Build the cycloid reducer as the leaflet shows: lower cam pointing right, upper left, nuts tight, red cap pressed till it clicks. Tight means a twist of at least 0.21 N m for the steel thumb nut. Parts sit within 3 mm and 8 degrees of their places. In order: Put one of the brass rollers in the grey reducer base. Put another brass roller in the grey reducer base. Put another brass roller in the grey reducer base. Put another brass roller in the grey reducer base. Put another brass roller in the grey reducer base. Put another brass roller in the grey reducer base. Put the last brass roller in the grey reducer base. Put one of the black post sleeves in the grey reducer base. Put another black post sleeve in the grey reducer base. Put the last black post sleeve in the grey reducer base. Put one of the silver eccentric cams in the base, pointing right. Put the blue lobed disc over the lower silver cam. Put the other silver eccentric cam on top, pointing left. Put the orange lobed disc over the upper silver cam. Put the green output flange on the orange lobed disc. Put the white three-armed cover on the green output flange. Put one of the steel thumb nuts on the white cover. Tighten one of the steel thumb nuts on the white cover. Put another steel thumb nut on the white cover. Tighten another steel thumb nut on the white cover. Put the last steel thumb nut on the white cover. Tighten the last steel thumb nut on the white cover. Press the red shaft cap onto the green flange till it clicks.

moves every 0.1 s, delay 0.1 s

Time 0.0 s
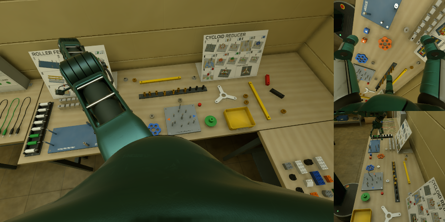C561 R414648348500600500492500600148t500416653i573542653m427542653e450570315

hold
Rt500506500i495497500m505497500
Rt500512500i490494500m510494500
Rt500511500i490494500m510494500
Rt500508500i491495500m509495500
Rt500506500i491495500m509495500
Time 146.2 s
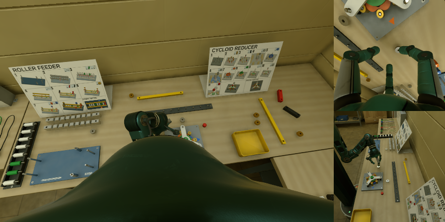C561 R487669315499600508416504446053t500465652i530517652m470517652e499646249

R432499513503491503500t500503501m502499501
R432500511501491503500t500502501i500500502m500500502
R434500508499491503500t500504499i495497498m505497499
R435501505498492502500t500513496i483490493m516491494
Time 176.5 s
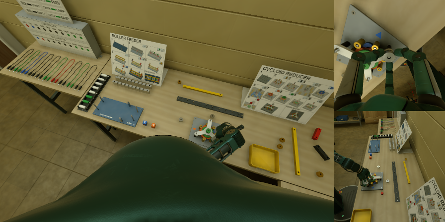C561 R577707315500600500489500401029t500477652i520511652m480511652e520643260

R501500501500443500500t500492500
R500500501500443500500t500497500
R500500500500443500500
R500500500499443500500
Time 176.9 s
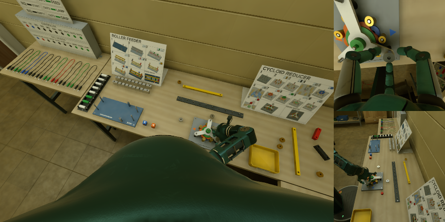C561 R577707315501600500566500425044t500469652i526515652m475515652e532637266

R500500500499443500500
R500500500499443501500
R500499500499443501500
R500499501499443500500
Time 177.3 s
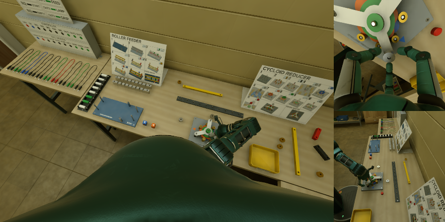C561 R577707315500600501600500499044t500470652i526515652m474515652e543628277

R499499500499442500500
R499499500499442500500
R500500500500443499500
R500500501500443499500
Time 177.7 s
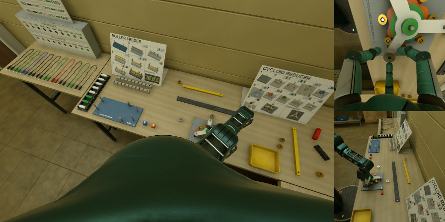C561 R577707315499600500568500574044t500470652i526515652m474515652e546619287

R499500500499443499500
R500500500499443499500
R500501500500443499500
R499500500500443499500
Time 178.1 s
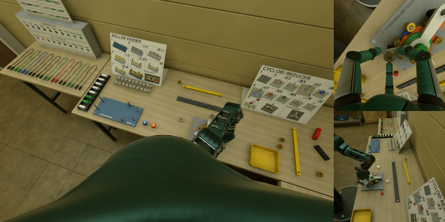C561 R577707315499600500491500600044t500470652i526515652m474515652e536627286

R499500500500443499500
R499500500500443499500
R499500500501443500500
R500501500501443500500t500504500i496498500m503498500
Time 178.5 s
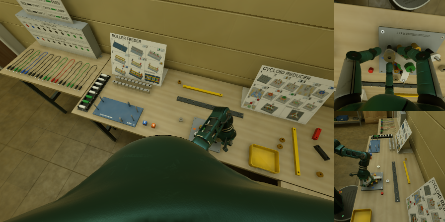C561 R577707315500600499420500560044t500470652i526515652m474515652e524637276

R500501499501443499500t500510500i491495500m508495500
R500500500501444499500t500511500i490494500m509495500
R500500500501447499500t500506498i492495497m508496497
R500500500501454499500t500499500i499499500m501500500
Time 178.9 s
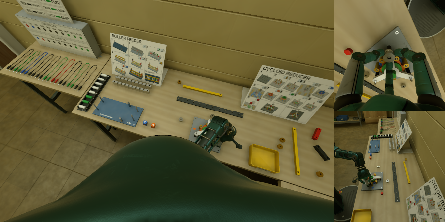C561 R577707315500600499402500482026t500479653i518511653m481511652e517642265

R500500500501473499500t500509496i489493494m511494495
R501499500501490500500t500521490i476486485m524486486
Rt500526486i469482477m531482478
Rt500520490i474485483m525485484
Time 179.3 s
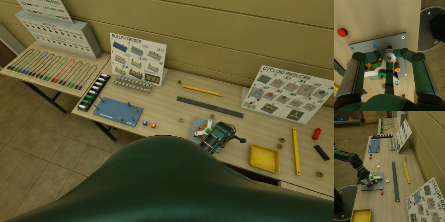C561 R577707315500600500413500450023t500481651i517510652m483510651e515643260

R500499499500505500500
R499499499500523500500i472484482m526485483
R499500499500540501500t500522488i470483479m529484480
R499500499500551501500t500525486i468482476m531483477
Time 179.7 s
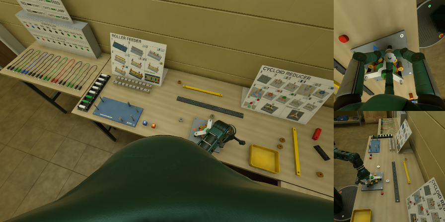C561 R577707315500600500405500470022t500481651i517510652m483510651e515643261

R499500500500555500500t500525485i467481475m532482476
R499500500499557500500m532482477
R499499500499557500500t500525486m531483477
R499499500500557500500
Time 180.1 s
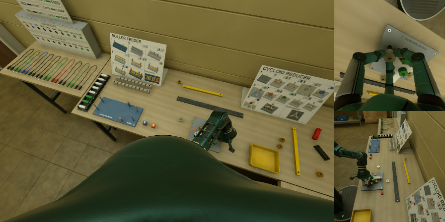C561 R577707315500600500412500548022t500482651i517510651m483510651e520640270

R499499500500557500500
R499499500500557501500
R500499501500557501500
R500499501500557501500
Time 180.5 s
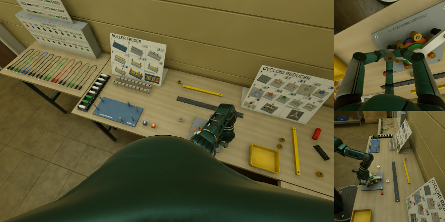C561 R577707315500600500476500597022t500482651i517510651m483510651e530632282

R500499501500557500500m531483477
R500499501500558500500m532483477
R500499501501558500500i467482476m532484477
R501499501501557500500m532484477
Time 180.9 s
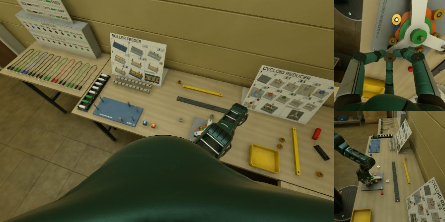C561 R577707315501600499557500582022t500482651i517510651m483510651e543621288

R501499501501557500500t500524486m532484477
R501499501501557500500i467482476m532484477
R501499501501557500500i467482476m532484477
R502499501501557500500i467482475m532484477
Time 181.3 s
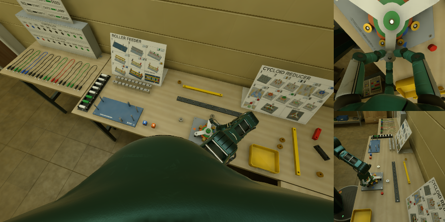C561 R577707315500600499599500514022t500482651i517510651m483510651e546623282

R502499500501557500500i467482475m532484477
R502499500501557500500t500525486i467482476m532484477
R502499500501557499500i467482475m532484477
R501499500500557499500i467482475m532484477
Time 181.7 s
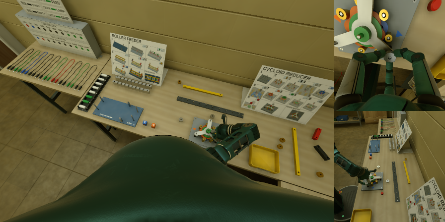C561 R577707315499600499577500436022t500481651i517510651m483510651e538633270

R501499499500558499500i467482476m532484477
R501499499500558499500i467482475m532484477
R501499499500557499500t500521488i471484480m528487481
R501499499500554499500t500509496i487493494m513494494
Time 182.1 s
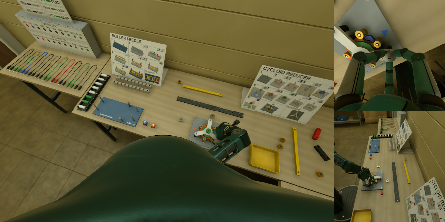C561 R577708315499600499503499400022t500482651i517510651m483510651e525641262

R501498499500552499500t500499500i500500501m500500501
R500498499501529499500t500499500i501500500m499500500
R500499499501490499500t500499499i501501499m499500499
R500501499499461499500t500499500i501501499m499500499
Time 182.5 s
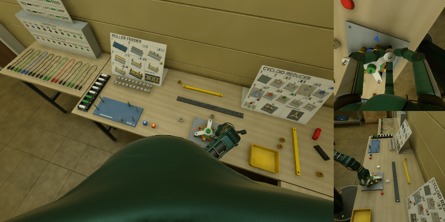C561 R577707315500600500452500412027t500479652i519511653m481511652e517643259

R501501499499448500500t500497500i504502500m497502500
R500500500500445500500t500492501i507504501m493504500
R500500501500444501500t500490500m494503500
R499500501500444501500t500495500
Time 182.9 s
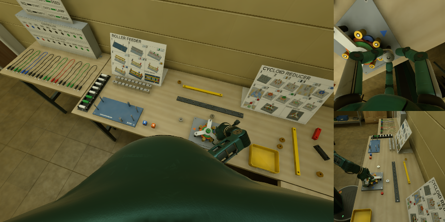C561 R577707315501600500524499403038t500473652i523514652m476514652e524641262

R500499500500444501500t500499500
R500500500500444501500
R500500500499444501500
R499500500499444501500
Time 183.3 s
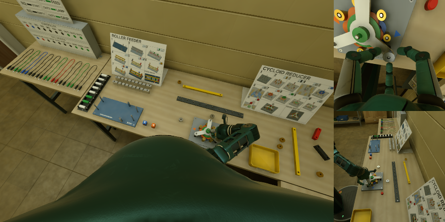C561 R577707315501600500587499451043t500470652i526515653m474515652e537634270

R499499501499444500500
R500499501500444500500
R500499501500444500500
R499499500499444500500
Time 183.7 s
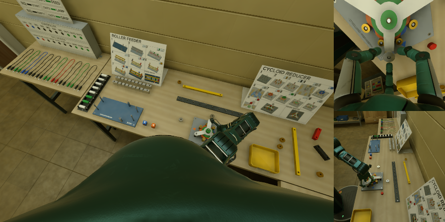C561 R577707315500600501595499531043t500470652i526515653m474515652e546624281

R499500500499444500500
R499500501499444500500
R499500501500444500500
R499500500500444499500
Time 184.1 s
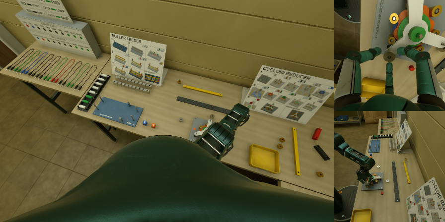C561 R577707315500600500542500591043t500470652i526515653m474515652e544620288

R499500500500445499500
R499500500500445499500
R499500500500444499500
R499500500500444499500
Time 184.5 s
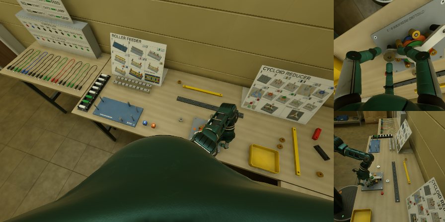C561 R577707315500600500463500593043t500470652i526515653m474515652e532630284

R499500500500444499500
R500501499500444499500t500503501i496498500m502499501
R500501499500444500500t500504501i495497500m503498501
R499500499501445500500t500505500i495497500m504498500
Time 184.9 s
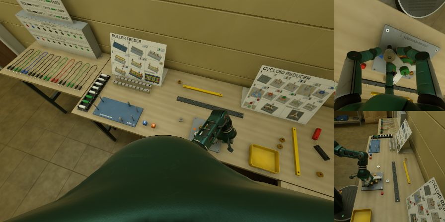C561 R577707315500600499407500536040t500471653i524514653m475514653e521639272

R499500500501446500500t500506500i495497500m505497500
R500500500501452499500t500506500i495497500m505497500
R501500500501470499500t500505500i495497500m505497500
R501500500t500506500i495497500m505497500
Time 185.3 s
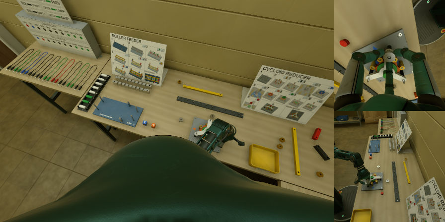C561 R577707315500600499406500465027t500478653i518511653m480511653e515643262

Rt500507497i491495496m509495496
Rt500517491i477487486m523487486
R500501500500505500500t500527484i466480473m534480474
R499500500500524501500t500529482i464479470m536479471
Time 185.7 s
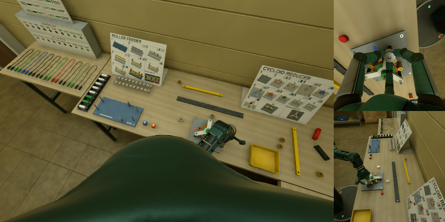C561 R577707315500600500407500462023t500481652i517510653m482510652e515643261

R499500500500543501500m535480472
R499500500500552500500
R499499500500554500500t500527483m534480473
R499499500500554500500
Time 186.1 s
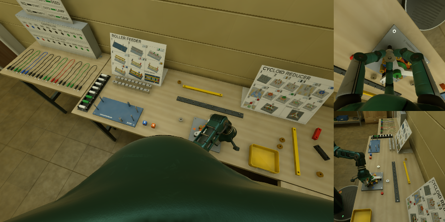C561 R577707315500600500402500522022t500482652i517510652m483510652e517641267

R499499500499554500500
R499499501499553500500
R499499501500553500500
R500499501500554501500
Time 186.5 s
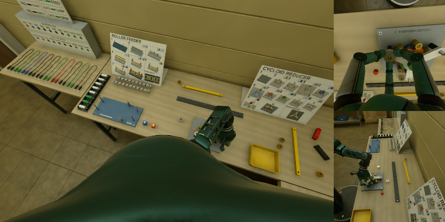C561 R577707315501600500446500584022t500482651i517510652m483510652e526635278

R500499501500554501500
R500499501500553501500
R500499501500553500500
R500499501500554500500
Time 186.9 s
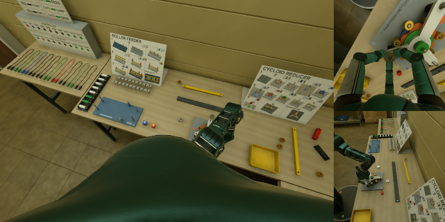C561 R577707315500600500521500598022t500482651i517510652m483510652e537626287

R501499501501554501500
R501499501501554501500t500527484m535481474
R501499501501554500500m535482474
R501499501501554500500m535482473
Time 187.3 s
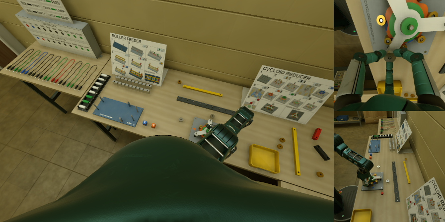C561 R577707315500600499584500555021t500482651i517510652m483510652e547620287

R502499501501554500500m535482473
R502499501501554500500m535482473
R502499500501554500500m535482473
R502499500501554500500m535482474
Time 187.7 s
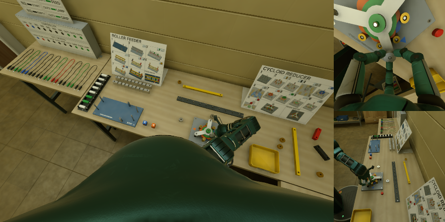C561 R577707315500600499598500480021t500482651i517510652m483510652e544627277

R502499500501554499500i463480470m535482474
R502499500501555499500i463480470m534483474
R502498499502555499500m534483474
R503499499501555499500t500526484m533483474
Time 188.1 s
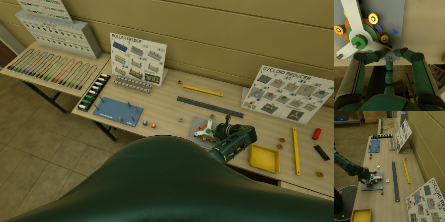C561 R577707315500600499557499418022t500482651i518510653m484509651e534636267

R501499498501555500500i463479469m535483473
R498499498501556500500i465481471m537482473
R499499501501551498500t500530483i467482474m535483475
R500499503501532498500i468482474m533484475
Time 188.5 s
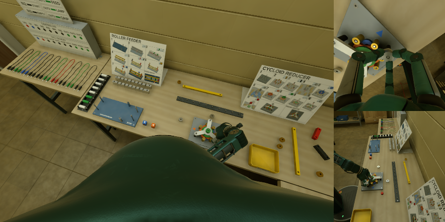C561 R577707315499600499483499401022t500478652i515508651m484509651e522642261

Rt500531482i465480472m532484476
Ri463479471m531484477
Rm531484477
R502499499501506499500m532484477
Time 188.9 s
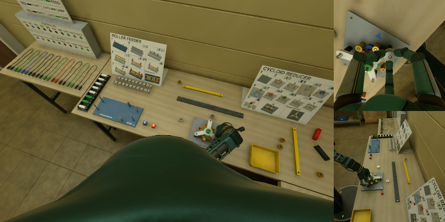C561 R577707315500600500467499406022t500481652i518510652m485509651e518643259

R502500499500518499500t501528483m532485476
R502500499500527500500m532484476
R500500500501520500500t501527484i464479471m535483474
R498500500501509500500t501526485i466480472m537482473
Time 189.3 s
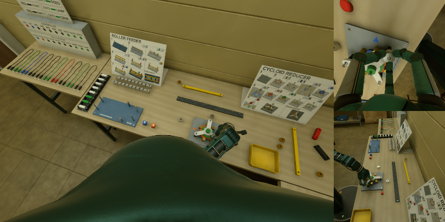C561 R577707315500600500445500416021t500483651i515508651m481511652e517643259

Rm538481473
R497500501i467481473m538481473
Rt500519490i475486483m529486483
Rt500506498i492495496m509496497
Rt500499500i501500500m500500501
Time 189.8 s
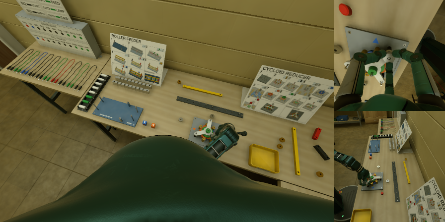C561 R577707315500600500443500418021t500483651i515508651m480511652e516643259

Rt500499500m499500500
Rt500498499i500500499m499501499
Rt500498499i500500499m498501499
Rt500498500i500500499m497502500
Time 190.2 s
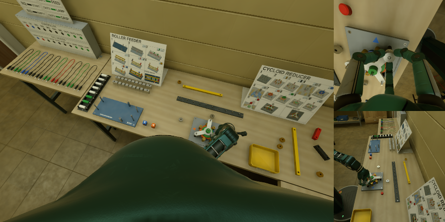C561 R577707315500600500442500419027t500480652i518510652m479512653e516643259

Rt500498500i500500499m499501500
Rt500499500
hold
R500497500500499500500i499499499
R500489500500496500500
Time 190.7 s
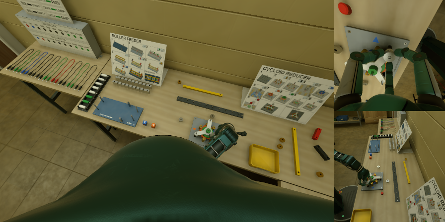C561 R577707315500600500442500419031t500477651i520511652m477513652e516643259

R498480501500490500500i498499499
R491479506499477500500i500500499
R484482512500464500500t500498501i503501501
R482487515500457500500
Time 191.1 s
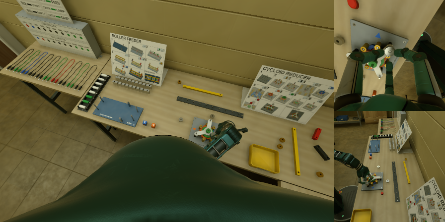C561 R575701316500600500456500410030t500477651i518511651m477513652e516643259

R483492515500455499500t500495501i506503502m498501500
R486496514501455499500t500495501
R489497514501455499500
R491498514501455498500
